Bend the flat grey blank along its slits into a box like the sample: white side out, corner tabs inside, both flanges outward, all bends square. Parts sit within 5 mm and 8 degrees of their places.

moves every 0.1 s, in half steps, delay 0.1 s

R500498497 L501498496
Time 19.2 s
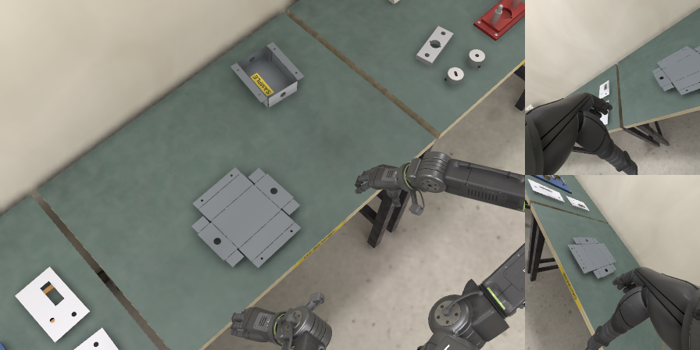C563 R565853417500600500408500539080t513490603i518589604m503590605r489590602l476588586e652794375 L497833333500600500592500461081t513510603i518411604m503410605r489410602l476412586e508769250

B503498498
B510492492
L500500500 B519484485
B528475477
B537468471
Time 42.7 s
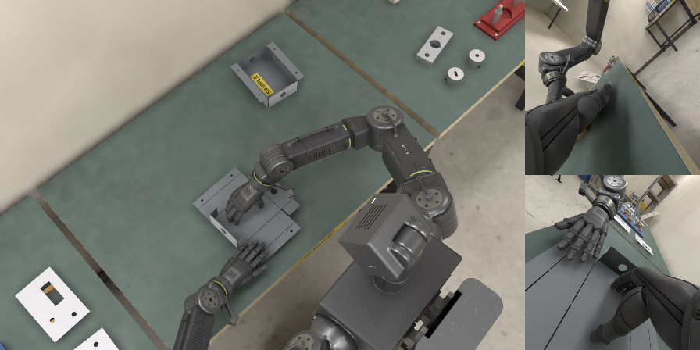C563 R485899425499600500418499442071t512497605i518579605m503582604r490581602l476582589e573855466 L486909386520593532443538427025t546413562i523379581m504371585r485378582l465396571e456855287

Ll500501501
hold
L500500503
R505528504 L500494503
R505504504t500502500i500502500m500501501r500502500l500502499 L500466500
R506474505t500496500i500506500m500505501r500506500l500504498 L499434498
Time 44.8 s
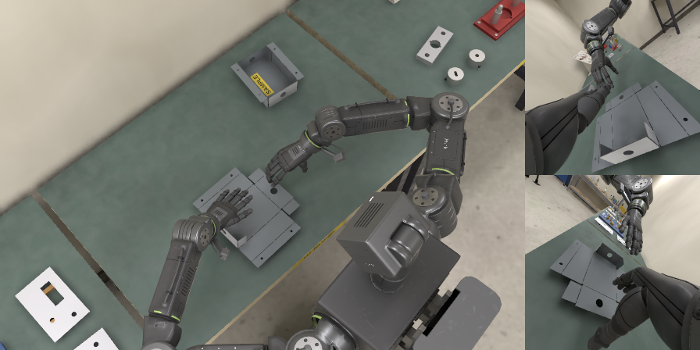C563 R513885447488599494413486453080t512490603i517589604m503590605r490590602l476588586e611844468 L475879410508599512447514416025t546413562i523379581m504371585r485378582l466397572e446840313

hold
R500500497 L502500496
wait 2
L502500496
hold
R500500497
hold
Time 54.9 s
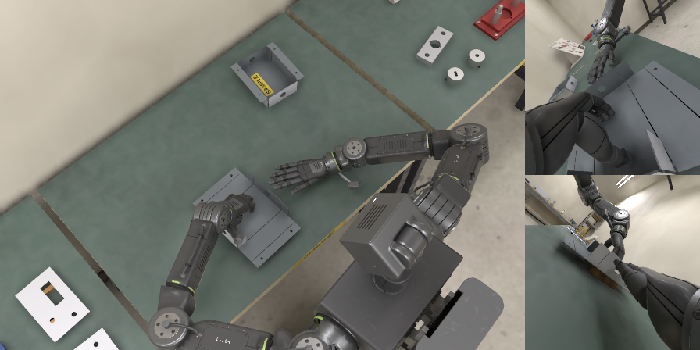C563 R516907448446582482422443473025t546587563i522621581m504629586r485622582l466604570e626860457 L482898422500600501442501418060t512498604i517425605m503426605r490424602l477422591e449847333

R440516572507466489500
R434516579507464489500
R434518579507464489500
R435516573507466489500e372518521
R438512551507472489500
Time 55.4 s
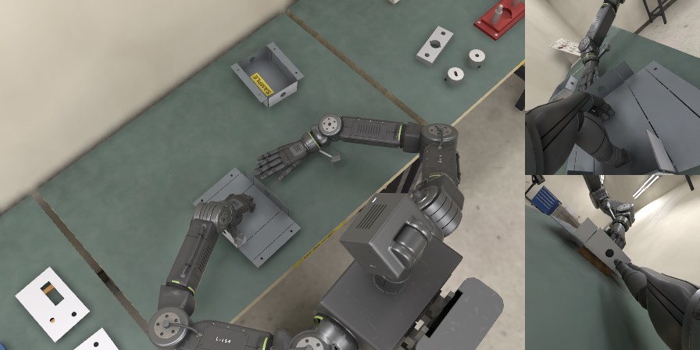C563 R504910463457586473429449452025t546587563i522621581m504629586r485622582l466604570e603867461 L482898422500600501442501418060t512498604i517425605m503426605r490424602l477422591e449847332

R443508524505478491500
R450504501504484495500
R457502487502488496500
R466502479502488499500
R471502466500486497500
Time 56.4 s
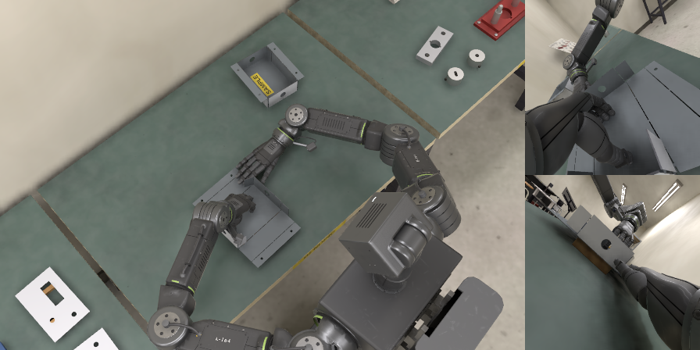C563 R493911459468588464440452436024t546587563i515619582m504629586r485622582l466604570e584868461 L482898422500600501442501418060t513499604i518426605m503426605r490424602l477422591e449847332

R503500490502492499500i510502499
R497496515503502500500i511502498
R491490537504510502500i512500500
R492490539504510502500i508499501
Ri505501497
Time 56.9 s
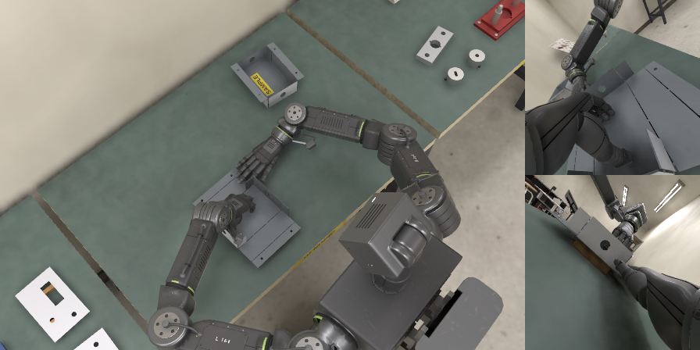C563 R493910462468588465439453436024t546587563i525619584m504629586r485622582l466604570e582867462 L482898422500600501442501418060t512498604i517425605m503426605r490424602l477422591e449847332

Ri499500499
Ri497500500
R498502501
Ri498503496
hold
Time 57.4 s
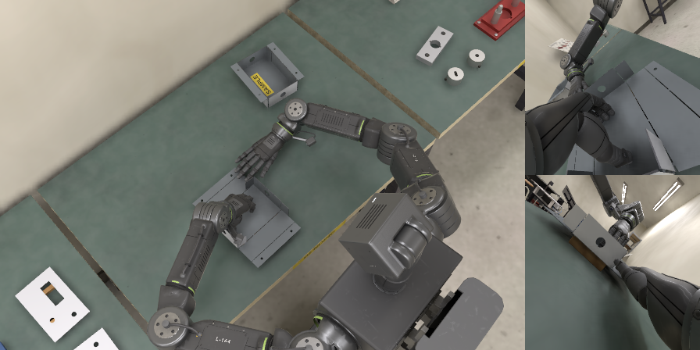C563 R493910464467588466439453436023t546587563i522617586m504629586r485622582l466604570e582867462 L482898422500600501442501418060t512498604i517425605m503426605r490424602l477422591e449847332

R516500511502504499500
R548496529505508496500
R580496524506512495500e589478514
R596498494506512495500e619474509
R598500454505510496500e631470502
R596502428503508498500
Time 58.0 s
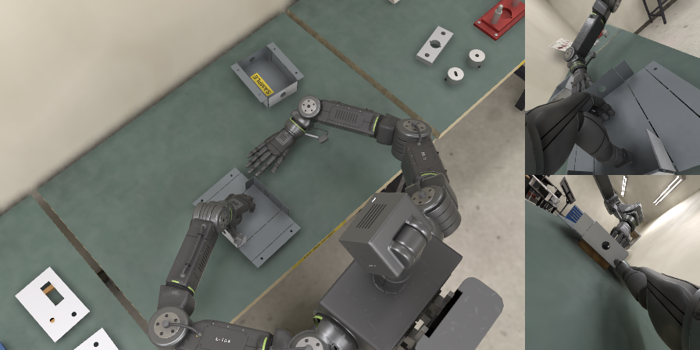C563 R505909466467590472434457439023t546587563i522618585m504629586r485622582l466604570e600863464 L482898422500600501442501418060t513498604i517425605m503426605r490424602l477422591e449847332

R594502415503506498500
R592502413503506498500
R593502411502506496500
R591504412502506496500
R588504411502506496500
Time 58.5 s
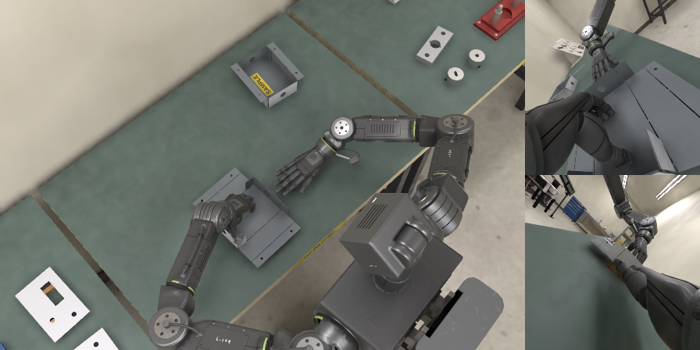C563 R525909449467592477429460441023t546587563i522618585m504629586r485622582l466604570e623853461 L482898422500600501442501418060t512498604i517425605m503426605r490424602l477422591e449847333

R580504410
R552502417502504499500
R508502428
R468502442
R443500453e462544509
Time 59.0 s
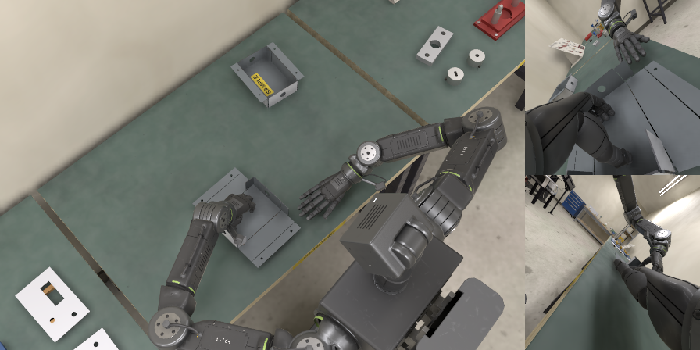C563 R537910432468593480427462443023t546587563i522618585m504629586r485622582l466604570e631846459 L482898422500600501442501418060t512498604i517425605m503426605r490424602l477422591e449847333

R441500460
R450500465
R461500472
R464500480
R462500487l500499500
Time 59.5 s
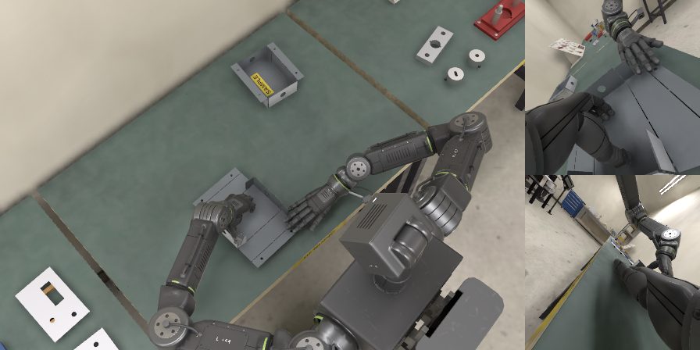C563 R527910425467592479427462444023t546587563i522618585m504629586r485622582l466604571e624853460 L482898422500600501442501418060t512499604i517426605m503427605r490424602l477422591e449847332

R457500493
R458502502l500501499
R465504510l498500499
R473502514l497501498
Rl494501498
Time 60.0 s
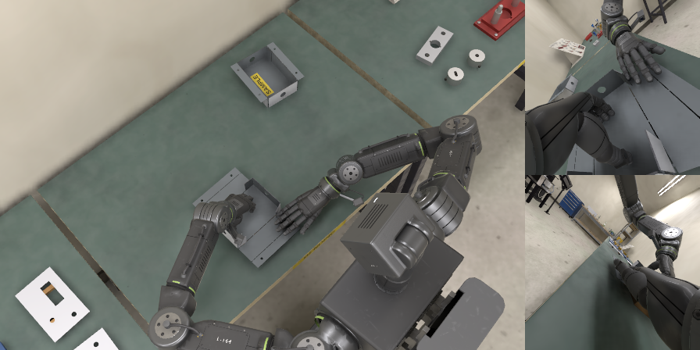C563 R521910424467592479428461443023t546587563i522618585m504629586r485622582l471602573e619857461 L482898422500600501443501418060t512498604i517425605m503426605r490424602l477422591e449847332

R498500504l493502497
R518496494l495502497
R525494490l494502497
Rl494502498
R510498497l498500501
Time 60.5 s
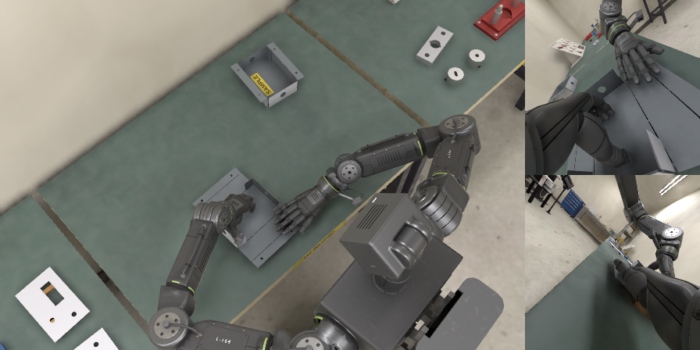C563 R523909423467592480427462443023t546587563i522618585m504629586r485622582l466604570e621855461 L482898422500600501442501418060t512498604i517425605m503426605r490424602l477422591e449847332

Rl501499502
hold
hold
R534502527495488494500
R565502551490476487500
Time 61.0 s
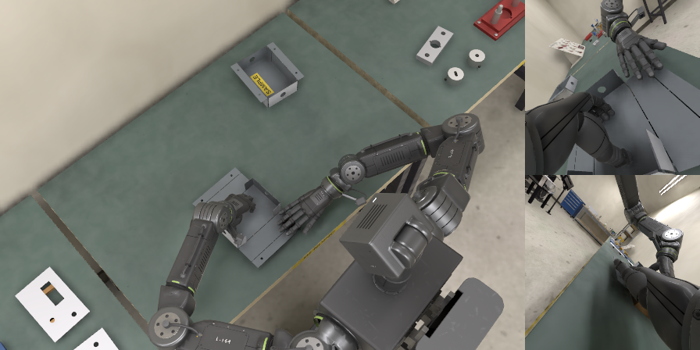C563 R524909423468592479427462443023t546587563i522618585m504629586r485622582l466604571e622854461 L482898422500600501442501418060t512498604i517425605m503426605r490424602l477422591e449847333

R579508563485466484500
R564518554485464484500
R530530530489468486500
R498534504493474488500
R475528481
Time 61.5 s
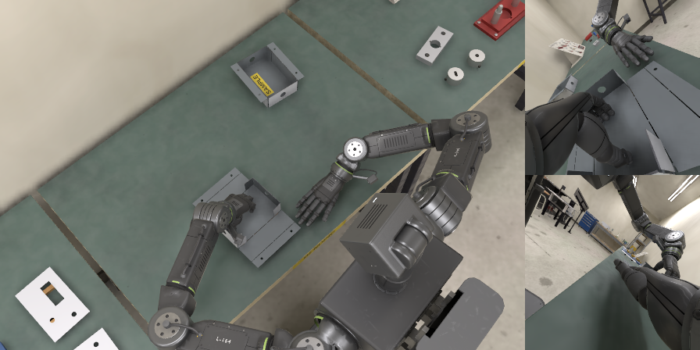C563 R537912432483593466437463431023t546587563i522618585m504629586r485622582l466604571e623854460 L482898422500600501442501418060t512498604i517425605m503426605r490424602l477422591e449847332

R468514472
R473494475500500497500
R484478482502504499500
R490462490503506500500
R491452495501510502500m499504496
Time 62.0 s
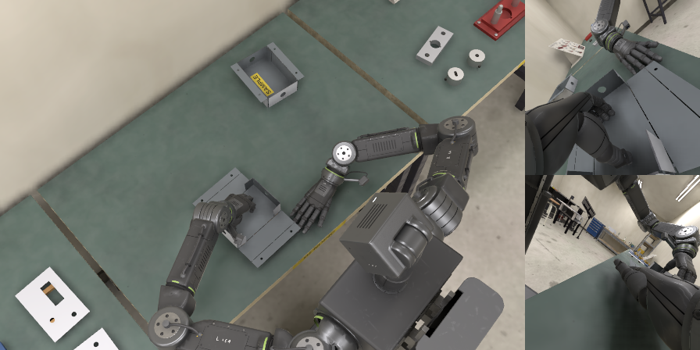C563 R533913428487593465439465429021t546587563i522618585m504623592r486620584l466604571e620857461 L482898422500600501442501418060t512499604i517426605m503427605r490424602l477422591e449847332

R489446496500514503500m499505495r499501498
R488446497498520504500m499505494r499502497
R482450499495522509500m499505494r499504495
R474458505491522515500m499505494r499507493
R467468513492518519500m499507492r499509491e506488501
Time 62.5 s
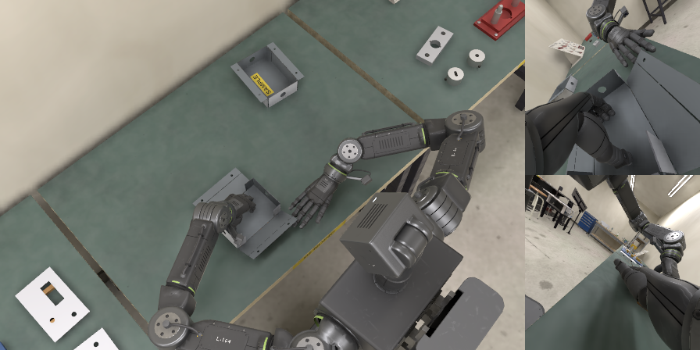C563 R531903428481592467432463437022t546587563i522618584m504627588r486613590l466604571e624851461 L482898422500600501442501418060t512499604i517426605m503427605r490424602l477422591e449847332

R463476521498516520500m500505493e503496500
R458486527505514519500m501500500r496511489e496504501
R458494530511512517500m501497503r495511488e496508501
R467498526510510513500m500497504r495511488
Rr494510488
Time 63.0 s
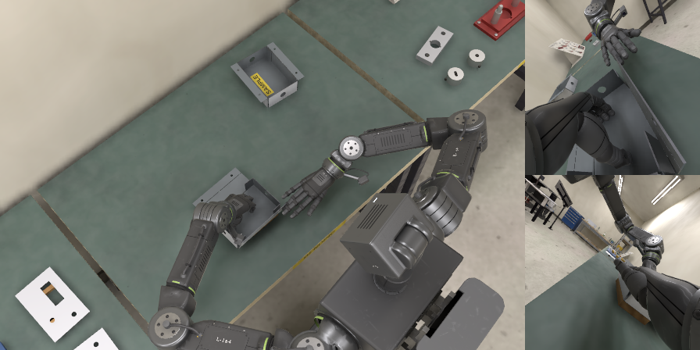C563 R524900432467589470431455443024t546587563i522618584m504630584r491619585l466604571e623852461 L482898422500600501442501418060t512499604i517426605m503426605r490424602l477422591e449847332

Rr492509488
Ri501500500r491506491
Rr490505492
Ri500500499r489503495
Rr489502496
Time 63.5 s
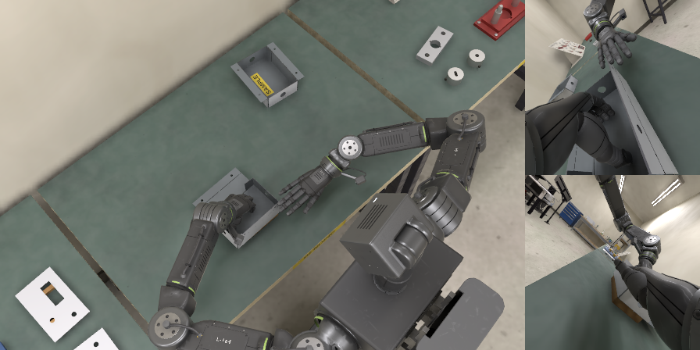C563 R523900433464589473432455443023t546587563i523618585m504629586r490627574l466604571e623852461 L482898422500600501442501418060t512499604i517426605m503426605r490424602l477422591e449847332

Ri500500499r487501497
R507494509500502497500i500504495r488500498
R532486521505502494500r488500499
R548474536512504486500r488499499
R552464551519504475500r488498501
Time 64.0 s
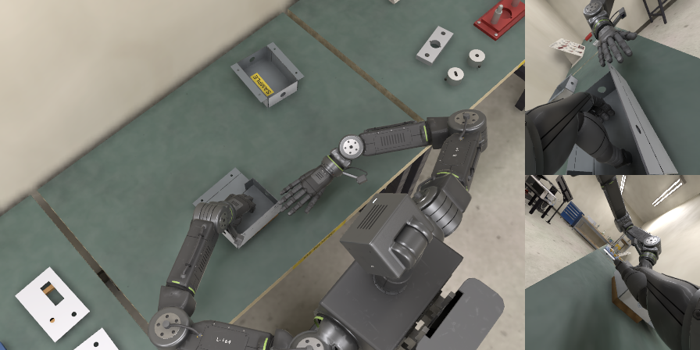C563 R526899434465590475431457441023t546587563i522618585m504629586r485628574l466604571e626847461 L482898422500600501442501418060t512498604i517425605m503426605r490424602l477422591e449847333

R530458555524500469500r494495506
R495458552529498465500r506496506
R460460546529498465500r507497506
R440462544531500466500r507499503
R431464541531500466500
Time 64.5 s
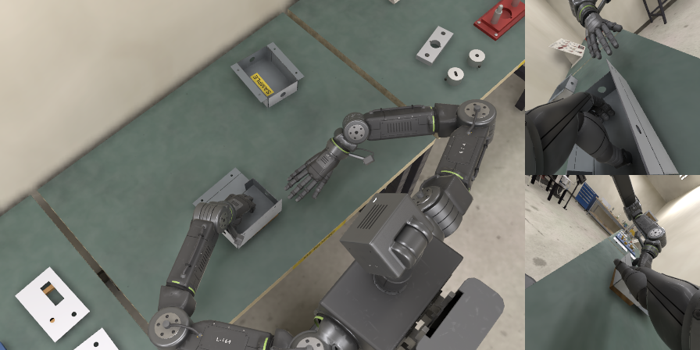C563 R528891445486599491425484435024t546587563i522618584m504629586r482623581l466604571e621845464 L482898422500600501442501418060t512499604i517426605m503426605r490424602l477422591e449847332

R428464541531500466500e382524533
R429468529531498466500i501500500r501499500e378504531
R434474516533498467500e380484527
R440486498532500470500e389476520
R447500488530502474500i500500499e401472513
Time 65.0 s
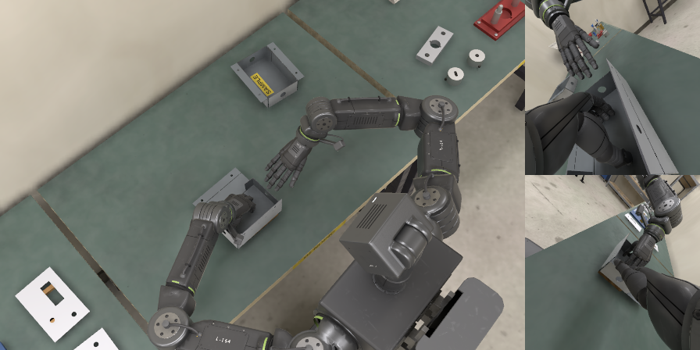C563 R516884452510599514426517435023t546587563i523618585m503629586r485621582l466604571e597846470 L482898422500600501442501418060t512499604i517426605m503426605r490424602l477422591e449847332

R463512485522502480500e431474508
R481522492e465482504
R498522501i500503497e494488502
R507514509i500505494e512486503
R510508513
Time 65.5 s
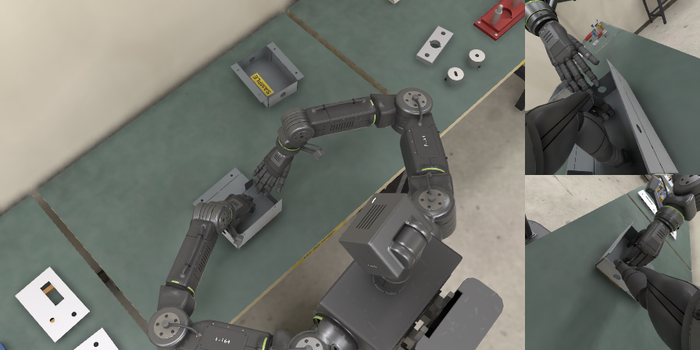C563 R511887451521594525428532439023t546587563i522618585m503629586r485621582l466604571e588842471 L482898422500600501442501418060t512498604i517425605m503426605r490424602l477422591e449847333

R507504509i500502496
hold
Ri500500499r500499501
Ri500497502r500499501
Ri500500499
Ri500497502
R504502505i500499498
R506502508i500497501e508492501
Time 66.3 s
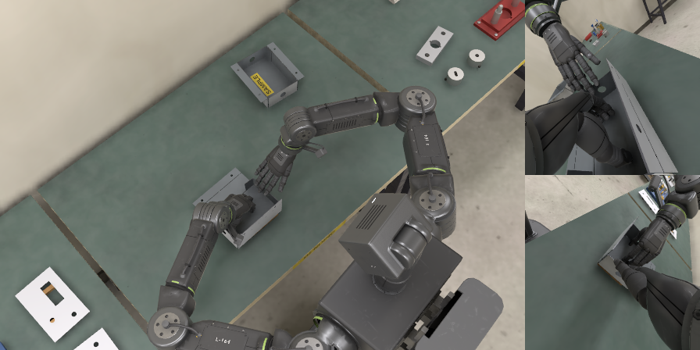C563 R512887452520595525428532438025t546587563i522621581m503629586r485622581l466604571e590841472 L482898422500600501442501418060t512498604i517425605m503426605r490424602l477422591e449847333

R506502508i500499499r500498503e508492501
Ri501501497e504488502
R497494500i500499501
R492486493i500498502r500498503
R491486495i500498503r500497504
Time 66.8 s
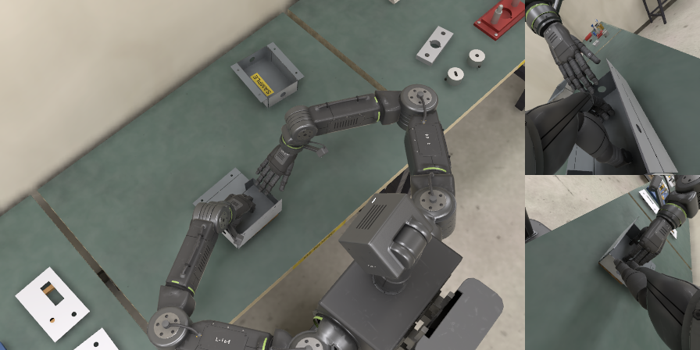C563 R512887452520595525428532438025t546587563i523622578m503629585r485623580l466604571e590839472 L482898422500600501442501418060t512498604i517425605m503426605r490424602l477422591e449847333

R494492495i500501501
Ri500501501r501500500
Ri500499502r500501499
hold
Ri500499501
R496506501e498490501
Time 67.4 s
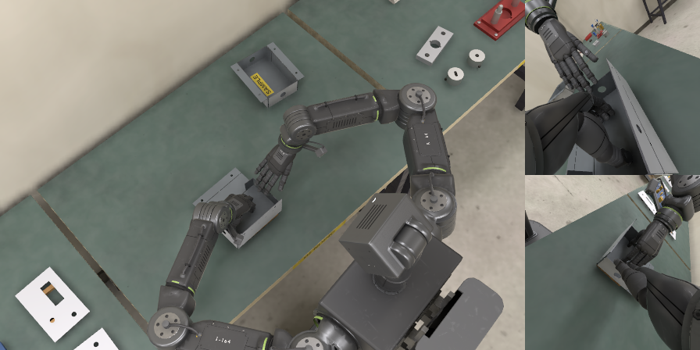C563 R512885451521595525428532438025t546587563i523620581m503629585r485622582l466604571e589839472 L482898422500600501442501418060t512498604i517425605m503426605r490424602l477422591e449847332

R493516498e496492501
R494520499e498492501
R501518504e503494500
R509510511e511490501
R512504516
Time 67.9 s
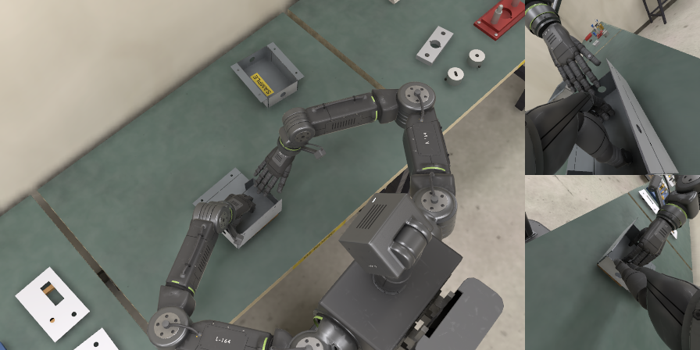C563 R511888452521595525428532438025t546587563i523620581m503629585r485622582l466604571e589837472 L482898422500600501442501418060t512498604i517425605m503426605r490424602l477422591e449847333

R513504513r500500499
hold
R501496504i500499502r500498502
R493486498e491480502
R491480495i500497504m500498502r500496505e488476501
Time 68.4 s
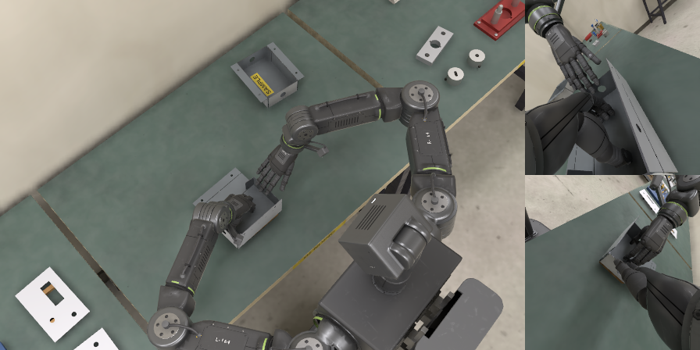C563 R513887453520595525428532438026t546587563i523623578m503630584r485624579l466604571e591836472 L482898422500600501442501418060t512498604i517425605m503426605r490424602l477422591e449847332

Ri500498502r500498503e491476502
R495492496i500499501
Rm500501500
hold
hold
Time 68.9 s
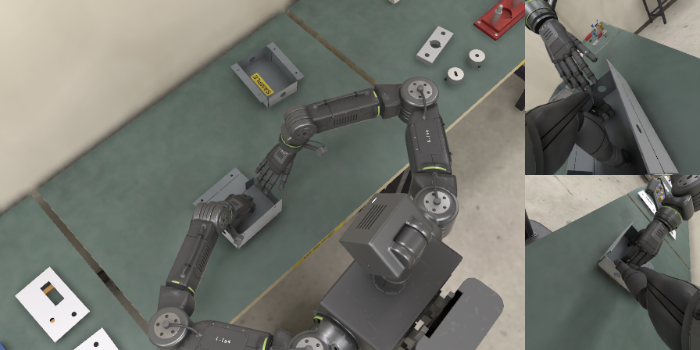C563 R512885452521595525428532438025t546587563i523621581m503629586r485621582l466604571e590833473 L482898422500600501442501418060t512498604i517425605m503426605r490424602l477422591e449847332

R503494518491502512500
R505492536484504525500
R502508554477508536500
R495530565475510540500
R485550569475512540500
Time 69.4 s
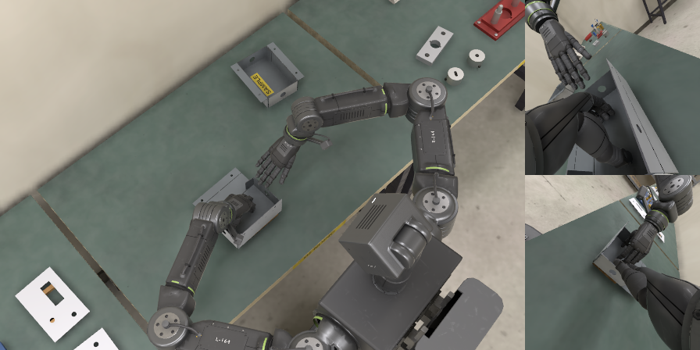C563 R512885457508598516423516438025t546587563i523620582m503629586r485621582l466604571e599836472 L482898422500600501442501418060t512498604i517425605m503426605r490424602l477422591e449847332

R483558569475512540500
R477564566475514540500
R474570558475514540500
R470578549477516538500
R465584540477516536500
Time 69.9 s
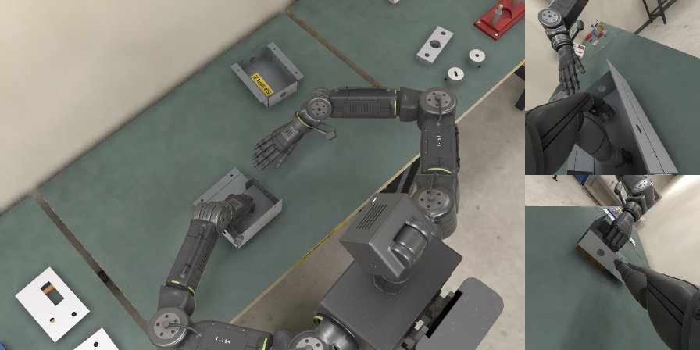C563 R507897470481598498418483445025t546587563i523620582m503629586r485621582l466604571e603845470 L482898422500600501442501418060t512498604i517425605m503426605r490424602l477422591e449847332

R459590522480514530500
R454590506484512522500
R451576485491508515500
R452558471e460538488
R455534464
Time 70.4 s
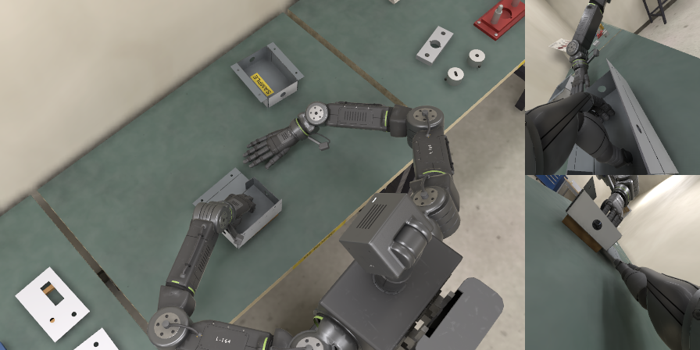C563 R498913472463592488419462456025t546587563i523620582m503629586r485621582l466604571e596859466 L482898422500600501442501418060t512499604i517425605m503426605r490424602l477422591e449847332

R460516465
R470494475504500502500
R480478488508498504500
R487462503516492508500
R486452508520486510500m500502497
